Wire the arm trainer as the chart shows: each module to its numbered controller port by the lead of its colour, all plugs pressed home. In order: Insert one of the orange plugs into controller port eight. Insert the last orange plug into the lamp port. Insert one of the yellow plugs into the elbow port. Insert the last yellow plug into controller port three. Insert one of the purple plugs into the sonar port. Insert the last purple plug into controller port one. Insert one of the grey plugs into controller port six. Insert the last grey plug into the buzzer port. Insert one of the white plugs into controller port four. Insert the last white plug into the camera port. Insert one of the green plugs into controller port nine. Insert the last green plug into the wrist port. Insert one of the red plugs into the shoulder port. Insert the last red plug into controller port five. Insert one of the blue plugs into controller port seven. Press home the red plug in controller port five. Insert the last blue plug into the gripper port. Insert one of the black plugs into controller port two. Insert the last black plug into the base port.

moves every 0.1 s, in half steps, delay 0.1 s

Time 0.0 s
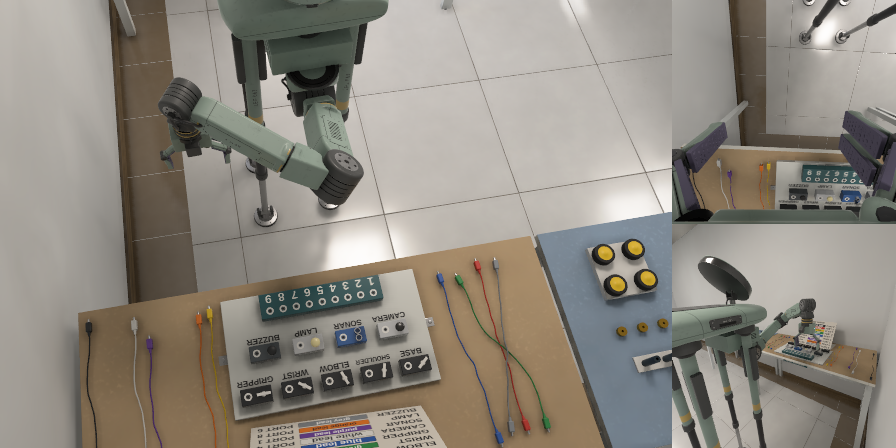C566 R442814428500600500597500524120e522786403

hold
B500498500
B500493500
B500486500
B499479500
B499473500
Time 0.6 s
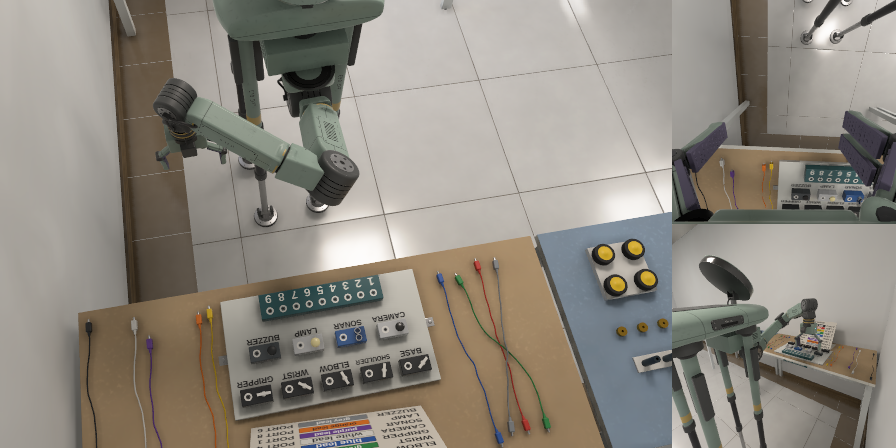C566 R438814427500600500597500524120e520786403

B499468500
B499464500
B499461500
B499459500
B499460500
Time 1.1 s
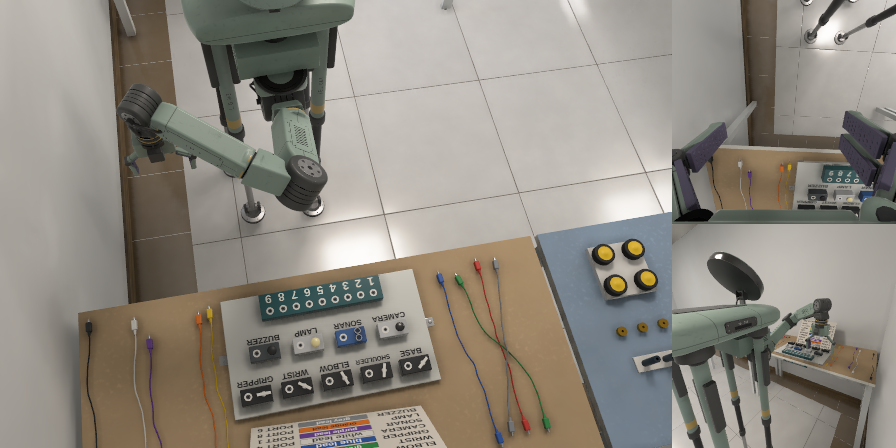C566 R420814423500600500597500524120e503786399

B499460500
B499462500
B499465500
B499470500
B500475500
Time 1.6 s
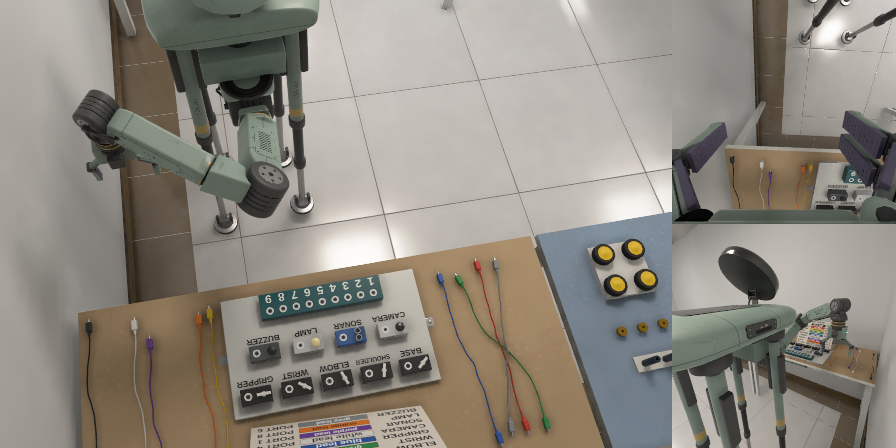C566 R400814418500600500597500524120e482786395

B500482500
B500489500
hold
hold
hold
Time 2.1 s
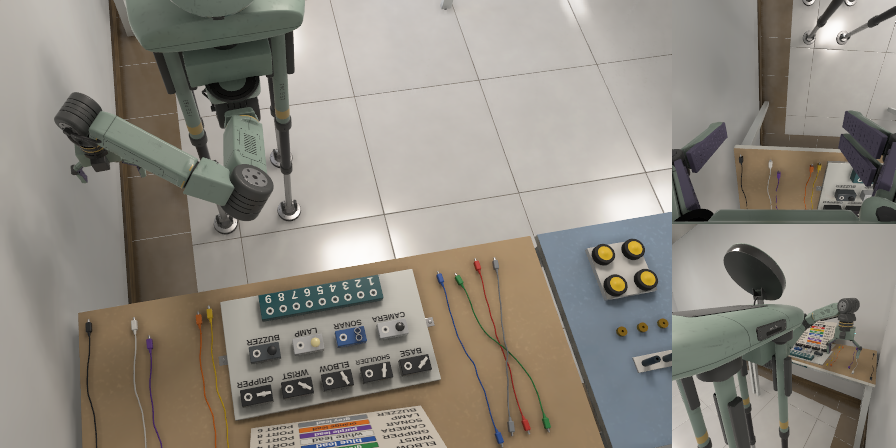C566 R393814417500600500597500524120e474786393

R500496500
R500482500e500482500
R500464500e500464500
R500452500e500452500
R500454500e500454500
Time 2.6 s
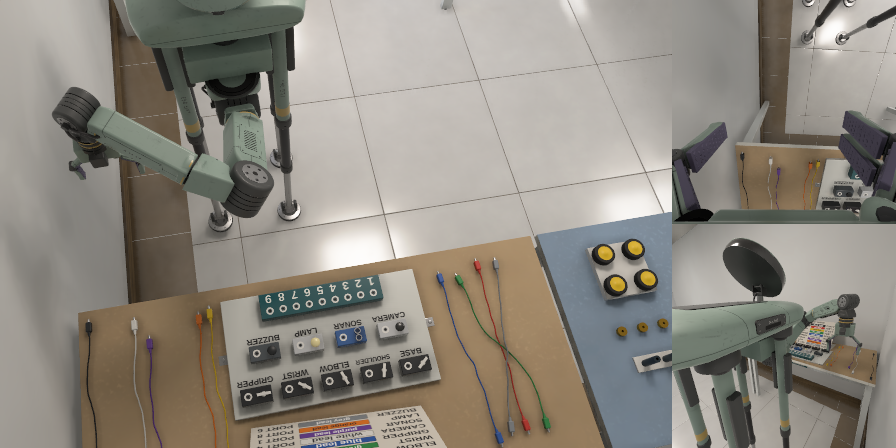C566 R394808417500600500597500524120e474782393

R500458500e500456500
R500472500e500468498
hold
R500498500
hold
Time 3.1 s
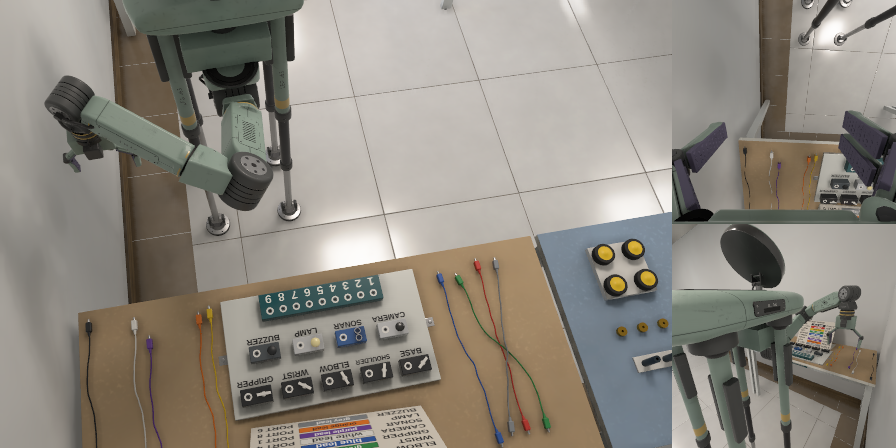C566 R394801417500600500597500524120e474773393

hold
hold
R508510487501486494460
R516520474501472490460
R524530463504460486460
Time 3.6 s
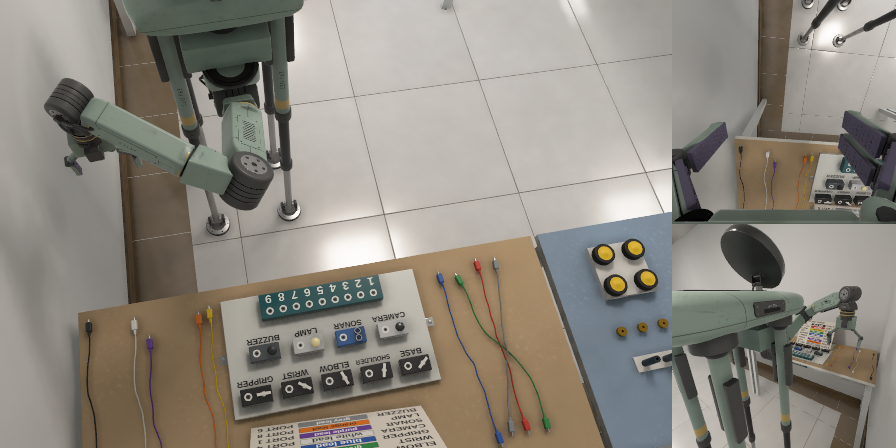C566 R395802415503600501595497530117e475772393

R529534458504454484460
R531538452505448481460
R531538452503446480460
R531538454503446480460
R526532459503452482460
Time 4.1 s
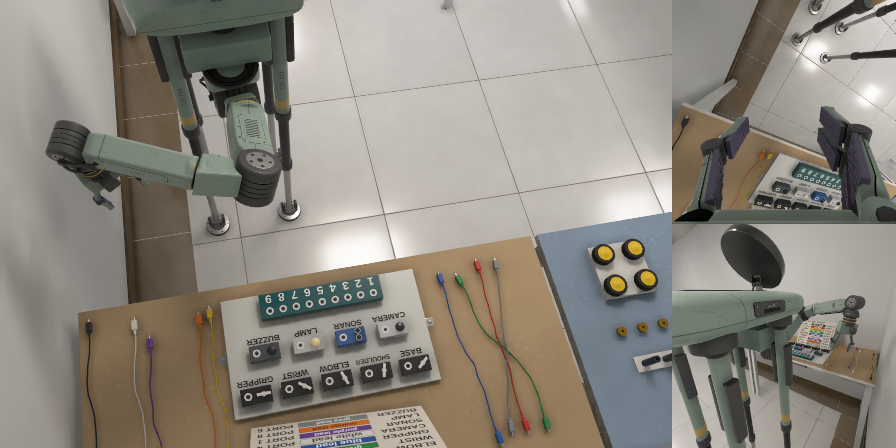C566 R402812403517598509571482568075e480772394

R518522472502468488460
R508510487501486496460
R503502496498496500468
R500500498
hold
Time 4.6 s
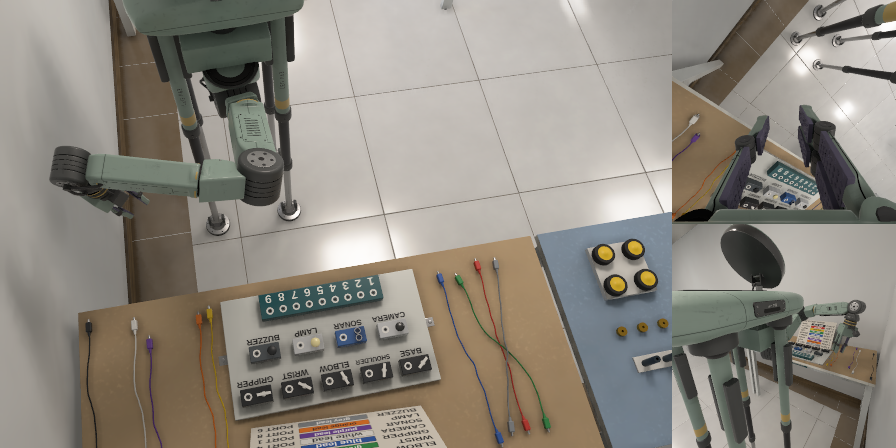C566 R406816399521597514554476581030e482771395

hold
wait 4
R498500500
hold
R500500500
hold
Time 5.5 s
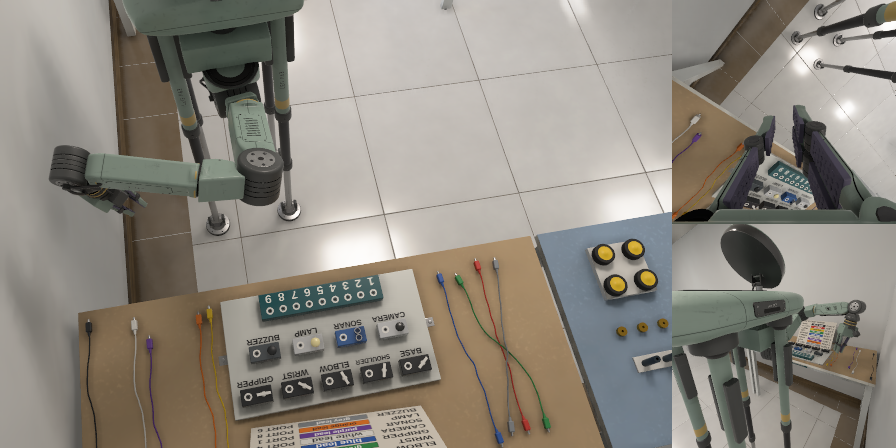C566 R405816398521597514554477581021e481771395

R508508489503488494500
R521524471504466486500
R529538454505448482500
R534542450503442480500
R531538452503446480500
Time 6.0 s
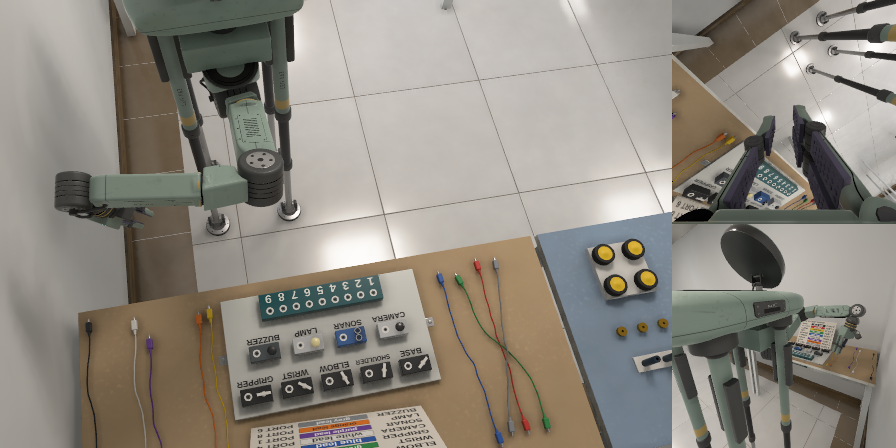C566 R410822391525594523528470591021e482772395

R531538452503446480500
R532540450505444481500
R530540450503444480500
R530540450503444478500
R529540452503444480500
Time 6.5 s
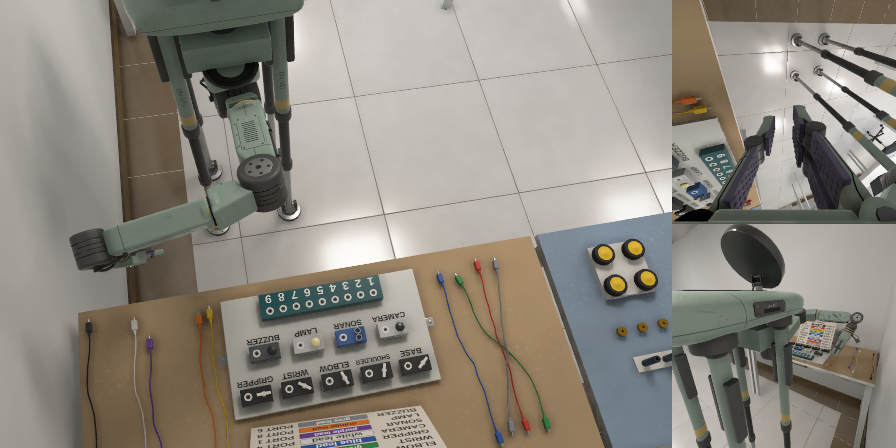C566 R418832378526588541473466590021e483776394

R529540452503446480500
R531540452503446480500
R529538452503446480500
R530540450503444480500
R530540450503444480500
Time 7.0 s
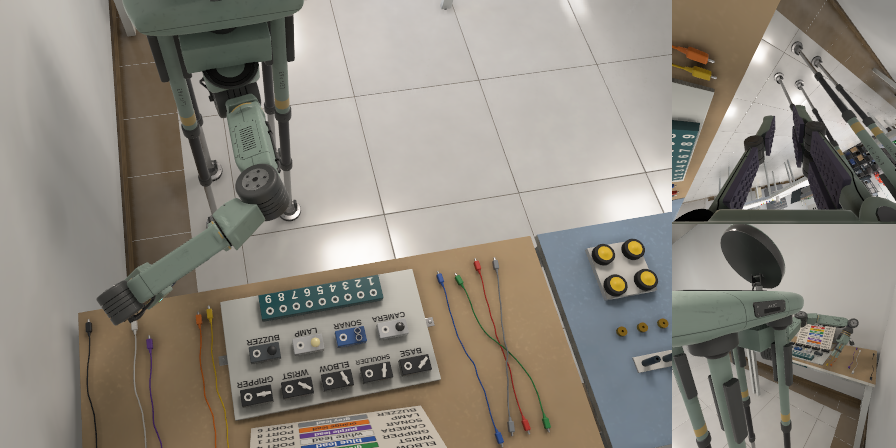C566 R426843365517581556427472562021e483782391

R530542450503444480500
R529540452503446480500
R530540450503444480500
R530540450503444480500
R527538454503448480500
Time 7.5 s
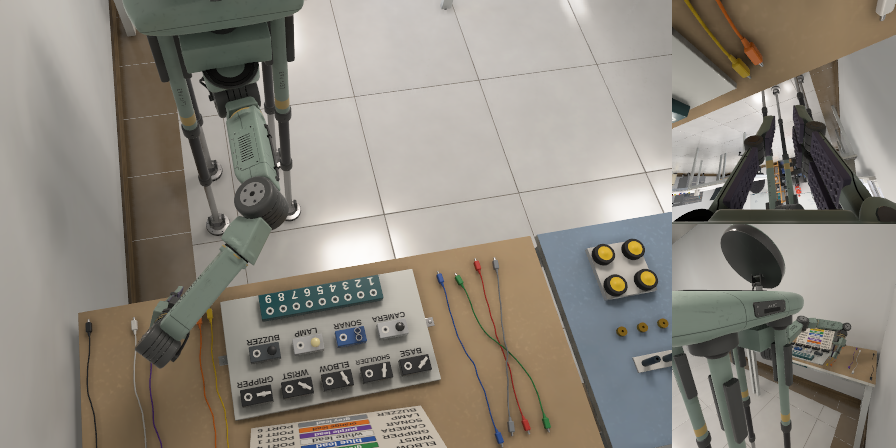C566 R434853352500577564402487516021e482791389

R522534459503456482500
R519528466502464486500
R511518477501474492500
R506508487499486496500
R503504494498496498500
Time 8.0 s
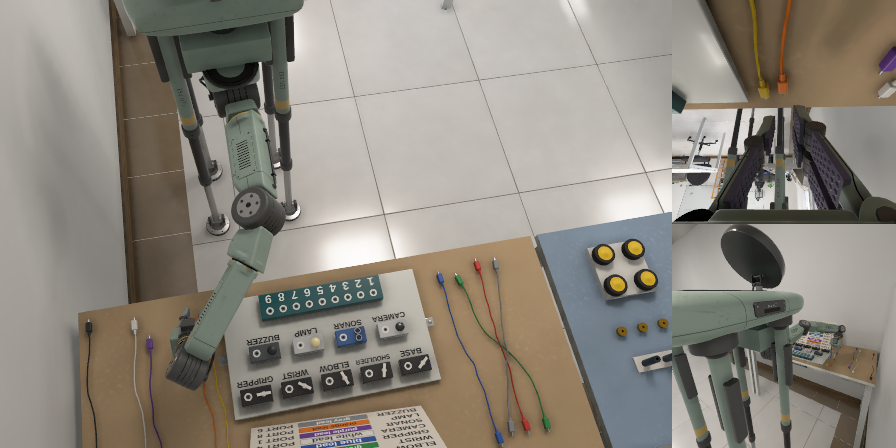C566 R439860343487576564402499482021e480798387

hold
hold
R500500500500500500500
R500498500
R500510502502500500500
R500530502506500503500
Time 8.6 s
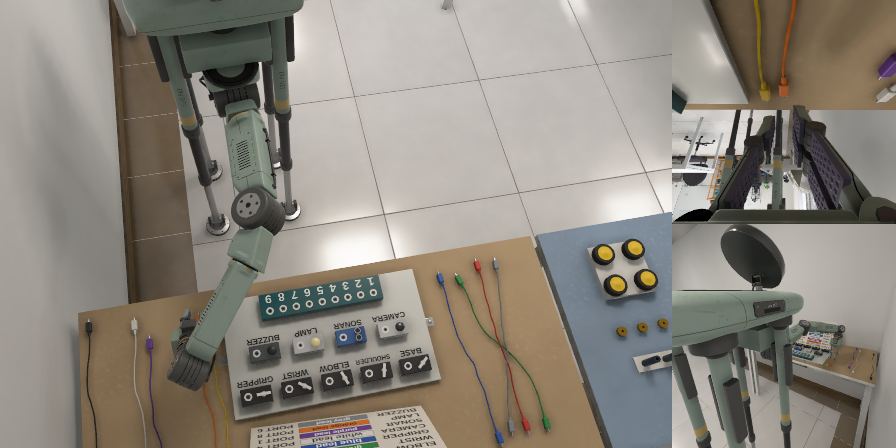C566 R439861343488576563402500481021e480799387

R500546502507500505500
R500550500505500505500
R500546500
R500534500
R500520500
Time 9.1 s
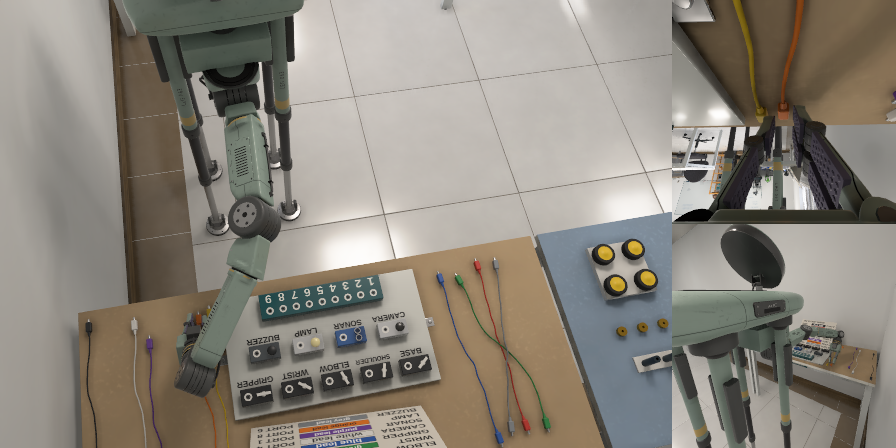C566 R439872343485573567402498481021e478807386

R500508500500500500500
R500502500
hold
R502502500500500500480
hold
hold
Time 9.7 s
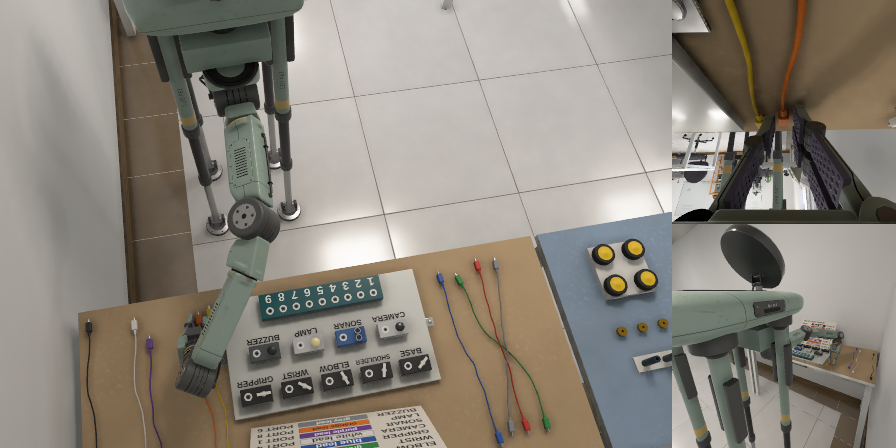C566 R439874343485573567402497481021e477808386

R502502500
hold
hold
hold
hold
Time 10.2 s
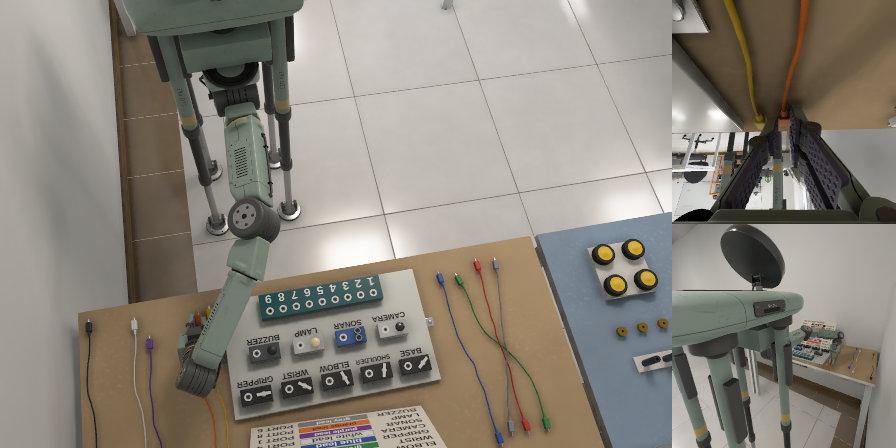C566 R439874343485573567402497481013e477808386

hold
hold
R498474502494500497500e515464506
R491444503486500496500e531434511
R483414506476500496500e545406521
R478400509466498495500e552386532
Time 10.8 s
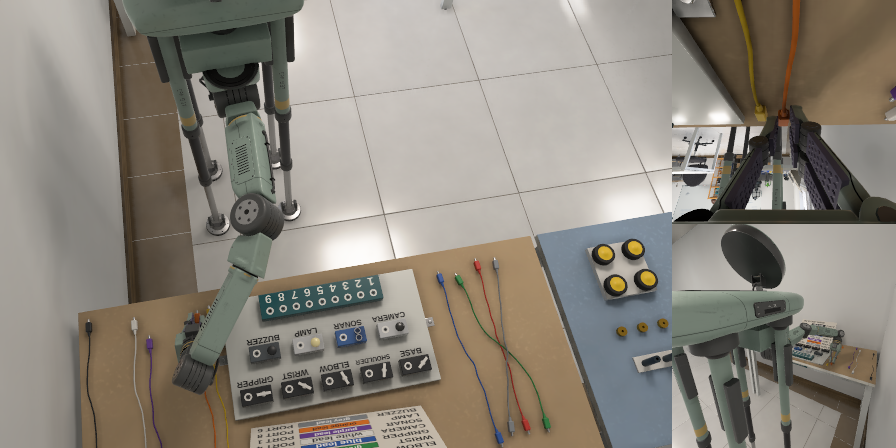C566 R439868343486576563402498481013e480802386

R472392510459498492500
R468390513455498491500e547398550
R466388513453500491500e548430546
R466384511451500491500e547456539
R468388511453498491500e534476527
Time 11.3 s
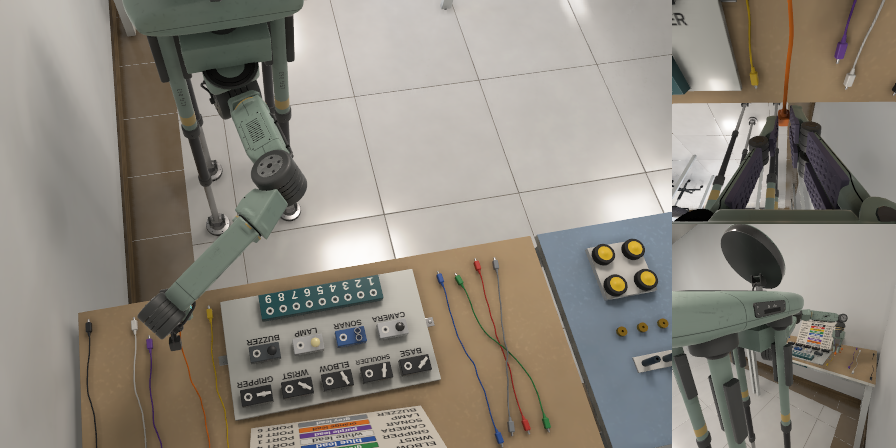C566 R431840346493595529402498482013e493774398

R470390512453498491500e524488518
R478398515455498491500e519498511
R489410517459498492500e515500508
R502422516465500493500e516486517
R513436518471500492500e518472527
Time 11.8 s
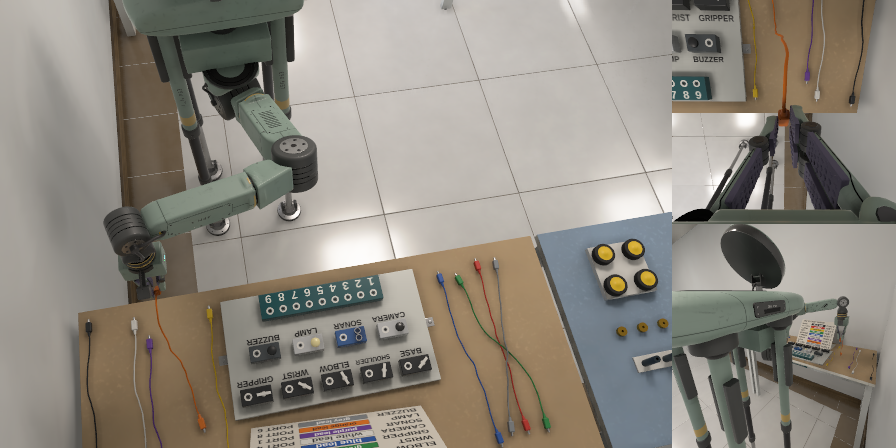C566 R425812350500599486402498481013e500771403

R521446521473500492500e523488522
R529454523475498494500e531498521
R539476520479498495500e541502526
R550498518482500495500
R563526513486500496500
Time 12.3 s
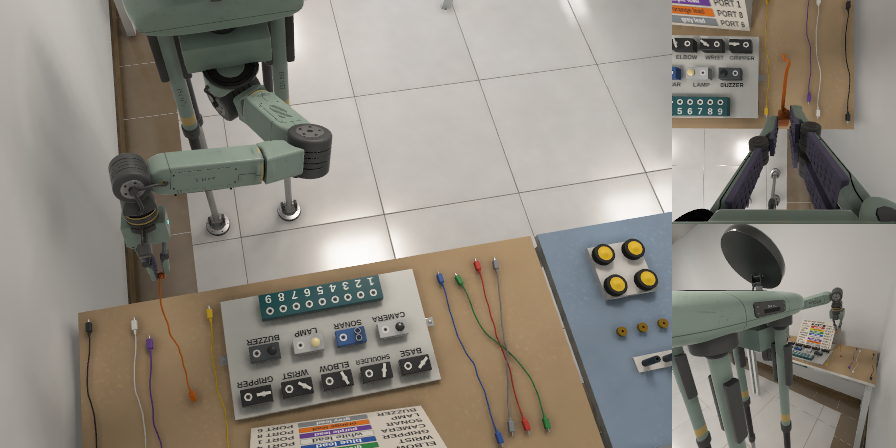C566 R431798355506592462402498480013e508768410

R573550511492500499500
R581570510494500499500
R586580509496500499500
R586582507496500497500
R586582507496500497500e567548569
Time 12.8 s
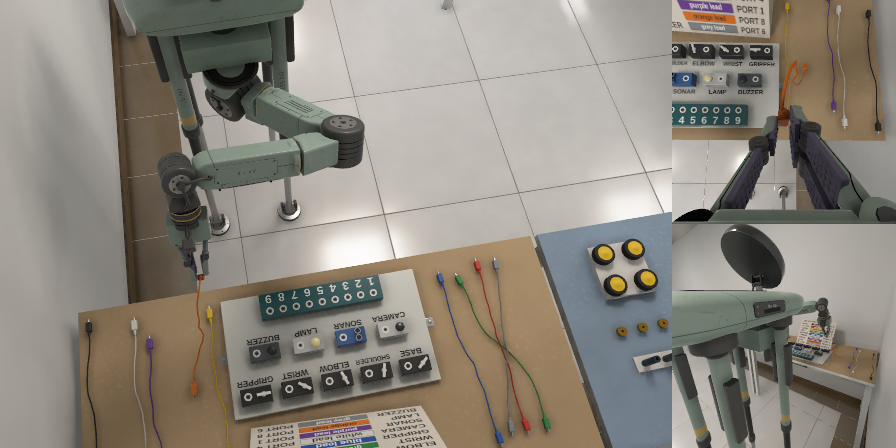C566 R451812359508588454402498481013e527778422

R588584509494500499500e563548578
R589582511492500499500e561560582
R589578511486500498500e555568589
R588576509481500495500
R583572502475500494500
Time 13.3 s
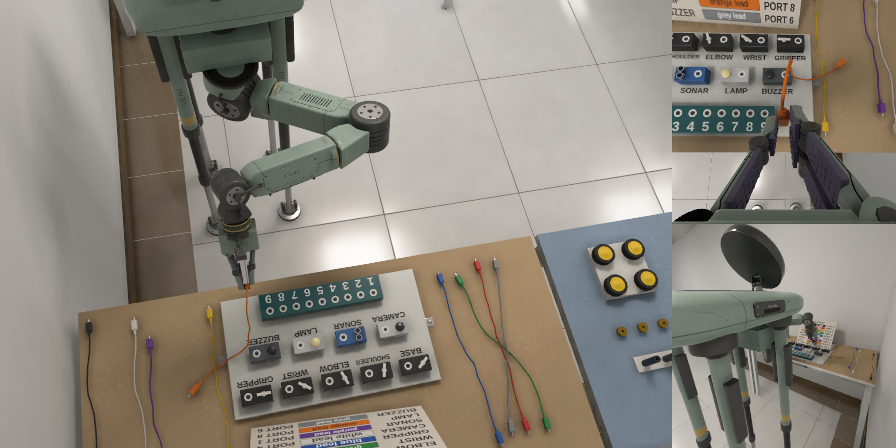C566 R474834361509584447402498481013e543793442

R571566497471500494500
R550556487473500494500
R533544483478500497500
R518526487486498498500
R509510495
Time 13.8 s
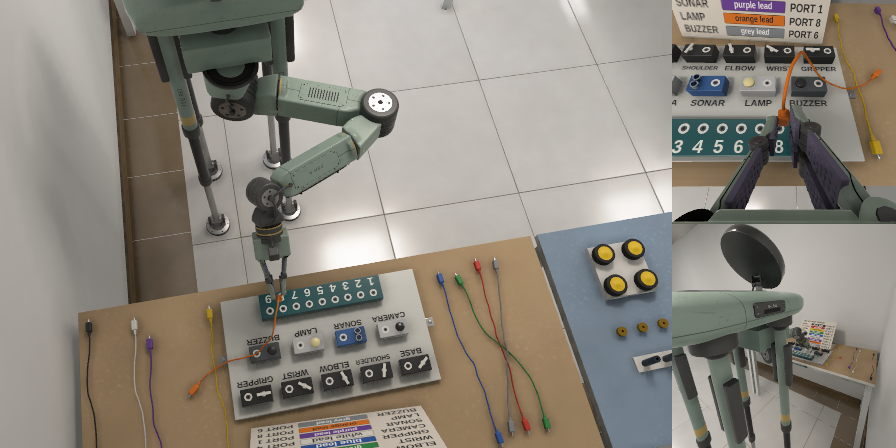C566 R490850359512570429402498481013e550811463

R502502498498500498500
hold
hold
hold
R500526500500500502500
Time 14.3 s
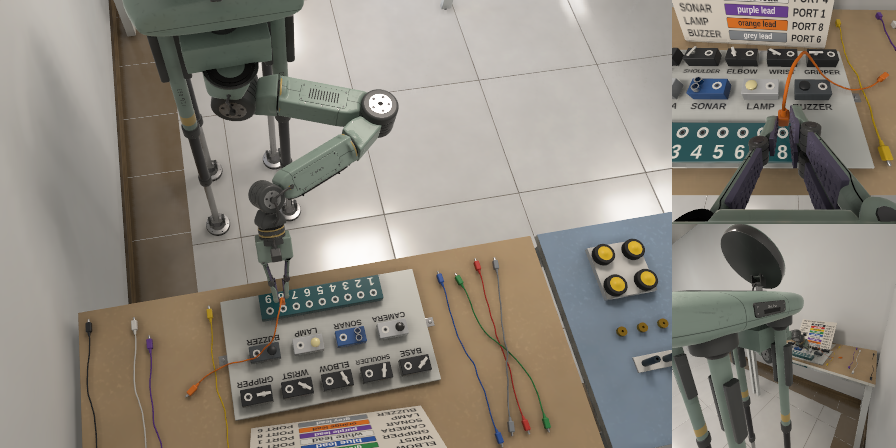C566 R491852358513568427402499481013e550813464

R500548498499500504500
R500548498
R500534500
R500522502e500506502
R502520500
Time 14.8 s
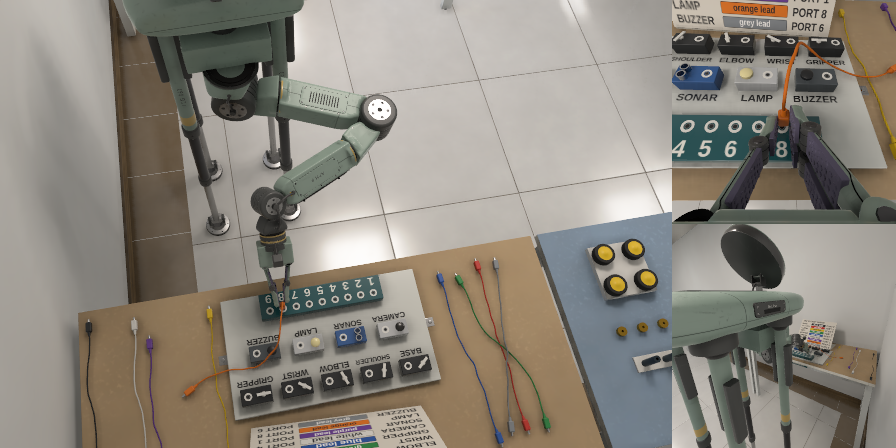C566 R491860358512567427402497481013e550819465

R502518500502500500500
R500520500
R500524500
R500526498506500501500
hold
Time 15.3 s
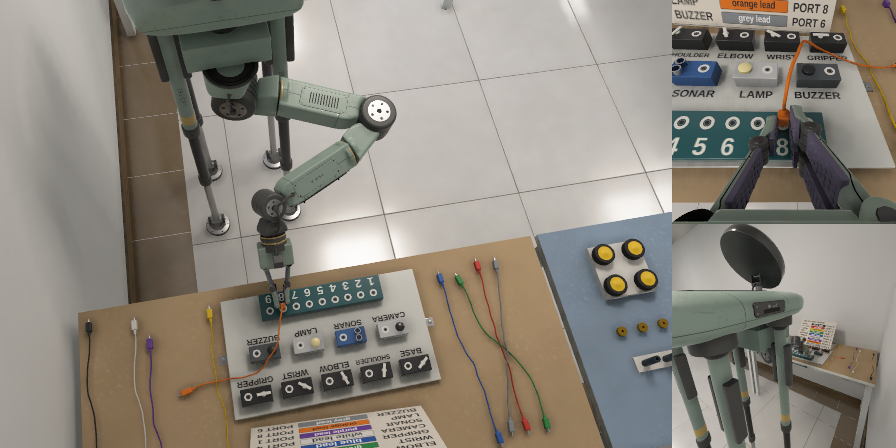C566 R492863358513567426402498481013e550821465

hold
hold
R498508500502500502500
R498502500500500502510
R498500500502500500507
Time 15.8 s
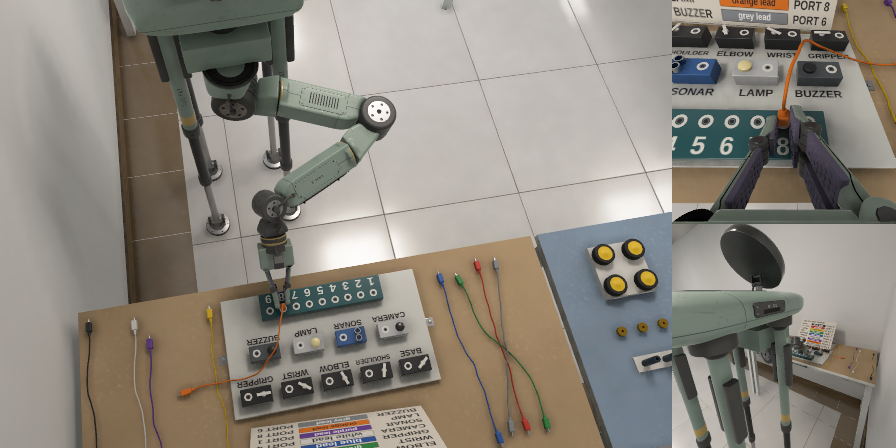C566 R492864358512567427402497481013e550822465

R498498500
hold
R500496502
R498476512508500503500
R494454523515496506500
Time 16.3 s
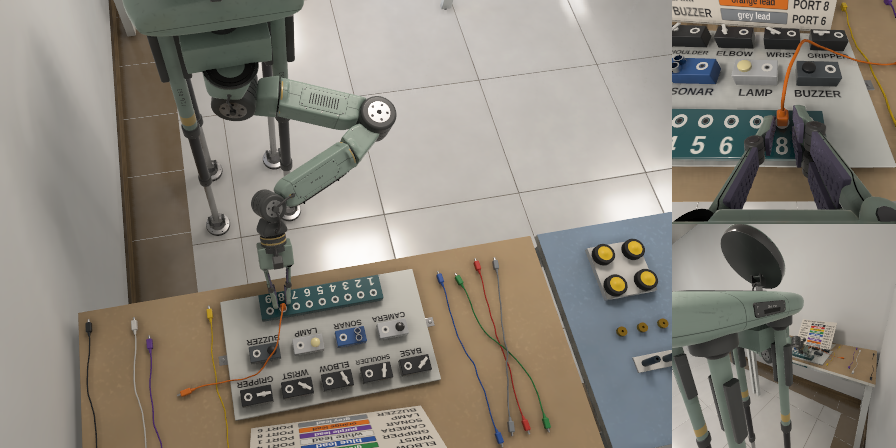C566 R491864358512568428402497481020e550821465

R490432527520490513500e501436482
R483424522523484520500
R476424509524476526500
R469430493524470532500
R462444472523464536500
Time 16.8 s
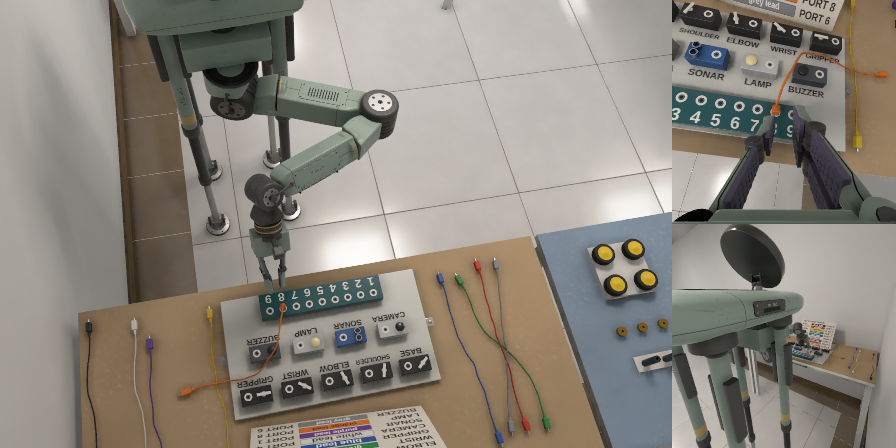C566 R487845363508582443407486466020e550807459

R458466453521462537500
R455486437521460537500
R452500426521460537510
R451508422519462535500
R450510418519460537500
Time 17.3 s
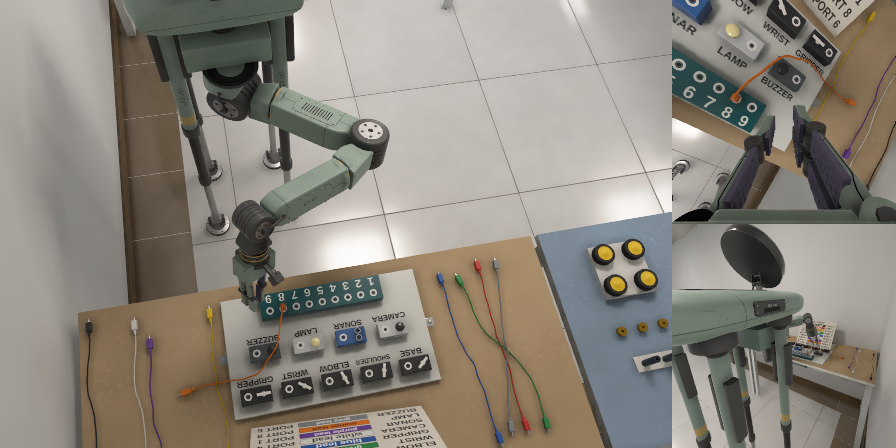C566 R476839348495592462434468432023e542804436

R451510420519460537500
R451508420519460537500
R450508416519460537500
R452510418517460537500
R450510418516460539500
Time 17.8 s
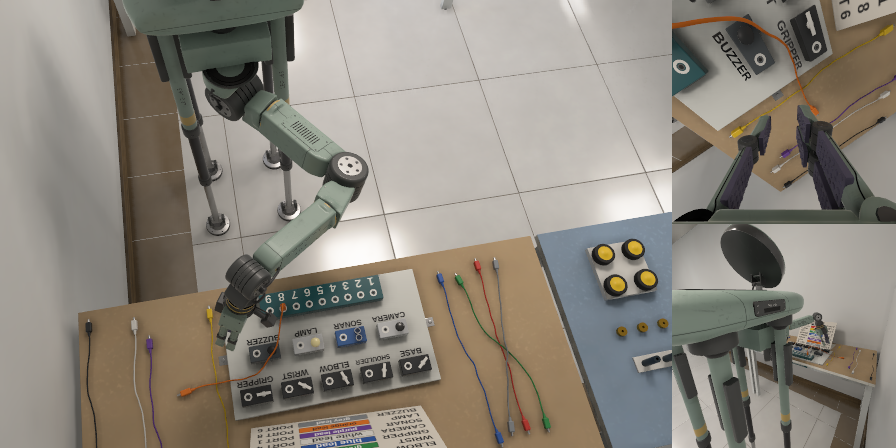C566 R462841327475593475475468409030e529809415

R449510420516460539500
R448518426519460537500
R449528436519460537500
R451538452517462535500
R452544467513464532500
